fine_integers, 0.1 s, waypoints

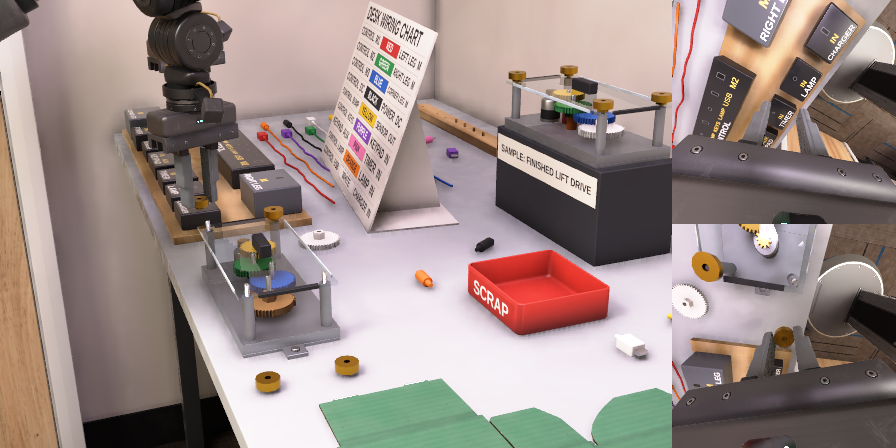R 401 -58 897, 0 0 -100, -92 -40 0, 25. L 434 192 953, 0 0 -100, -94 -33 0, 35. Base. Camera 251 -1207 1272, 27 90 -35, 95 -30 -3
40065,-5831,89699,26226,-17234,-45,2498,43356,19207,95349,25577,-18207,30,3501,0,0,0

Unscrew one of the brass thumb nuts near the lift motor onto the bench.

40130,-5199,88074,24301,-19935,-58,2141,43365,19136,95364,25578,-18207,26,3501,-32,-1,-10
